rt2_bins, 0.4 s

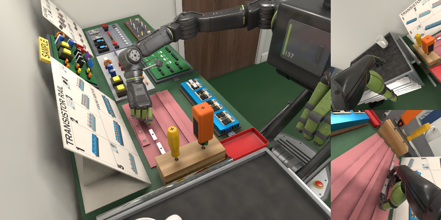R 627 -196 814, 18 -2 -98, 10 99 0, 34, tips 15 13 110, 16 81 111, 7 44 74, -10 40 66, -21 39 60. L 457 289 1124, 0 0 -100, -100 0 0, 96, tips 15 12 123, 21 -106 124, 4 -106 125, -13 -107 122, -28 -104 102. Base. Camera 814 425 1431, -30 -67 -68, -87 49 -10

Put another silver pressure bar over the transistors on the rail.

0 128 128 128 128 128 128 181 129 131 126 128 124 126 128 128 127 128 128 127 128 128 128 128 128 128 128 128 128 0 128 128 128 128 128 128 128 128 128 128 128 128 128 128 128 128 128 128
